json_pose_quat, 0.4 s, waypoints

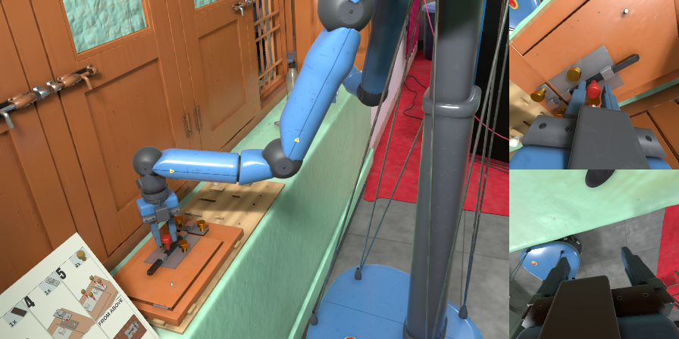R 379 -481 133, 0 0 -100, 0 -100 0, 94. L 489 444 93, 0 0 -100, 61 80 0, 30. Base. Camera -230 1166 791, 45 -76 -47, -88 -47 -9
{"right": {"position": [0.379, -0.481, 0.133], "rotation": [0.000, -1.000, 0.001, 0.000], "gripper": 0.094}, "left": {"position": [0.489, 0.444, 0.093], "rotation": [0.001, -0.320, -0.948, 0.000], "gripper": 0.030}, "base": [0.000, 0.000, 0.000]}

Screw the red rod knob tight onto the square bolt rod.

{"right": {"position": [0.379, -0.482, 0.133]}, "left": {"position": [0.489, 0.444, 0.092], "rotation": [0.001, -0.297, -0.955, 0.000], "gripper": 0.000}, "base": [0.000, 0.000, 0.001]}
